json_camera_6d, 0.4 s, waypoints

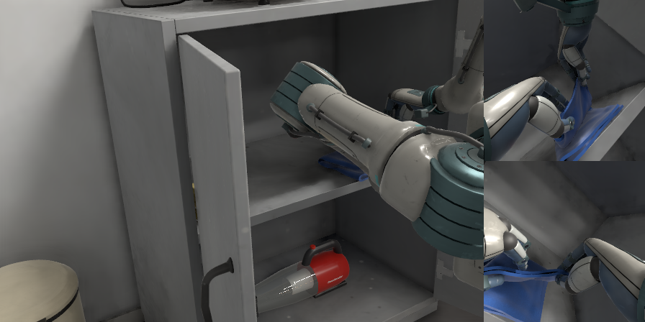R 363 -90 1249, -21 64 74, -45 -73 51, 1, tips 15 38 123, 21 54 121, 4 53 123, -13 48 119, -28 50 106. L 308 -28 1205, 2 25 97, 7 97 -25, 21, tips 15 -30 122, 21 -67 123, 4 -65 123, -12 -64 120, -28 -66 108. Camera 492, -7 -93 -36
{"right": {"position": [0.363, -0.090, 1.249], "rotation": [-0.867, 0.223, -0.446, -0.450, -0.733, 0.510], "gripper": 0.001, "thumb": [0.015, 0.038, 0.123], "index": [0.021, 0.054, 0.121], "middle": [0.004, 0.053, 0.123], "ring": [-0.013, 0.048, 0.119], "little": [-0.028, 0.050, 0.106]}, "left": {"position": [0.308, -0.028, 1.205], "rotation": [0.998, -0.069, -0.002, 0.066, 0.965, -0.252], "gripper": 0.021, "thumb": [0.015, -0.030, 0.122], "index": [0.021, -0.067, 0.123], "middle": [0.004, -0.065, 0.123], "ring": [-0.012, -0.064, 0.120], "little": [-0.028, -0.066, 0.108]}}

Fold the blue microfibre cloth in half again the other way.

{"right": {"position": [0.363, -0.090, 1.249], "rotation": [-0.867, 0.223, -0.446, -0.450, -0.733, 0.510], "gripper": 0.000, "thumb": [0.017, 0.057, 0.115], "index": [0.020, 0.046, 0.118], "middle": [0.005, 0.048, 0.121], "ring": [-0.013, 0.048, 0.119], "little": [-0.028, 0.050, 0.106]}, "left": {"position": [0.309, -0.022, 1.205], "rotation": [0.998, -0.069, -0.002, 0.066, 0.966, -0.252], "gripper": 0.007, "thumb": [0.015, -0.038, 0.121], "index": [0.021, -0.060, 0.122], "middle": [0.004, -0.057, 0.123], "ring": [-0.012, -0.054, 0.120], "little": [-0.027, -0.058, 0.108]}}
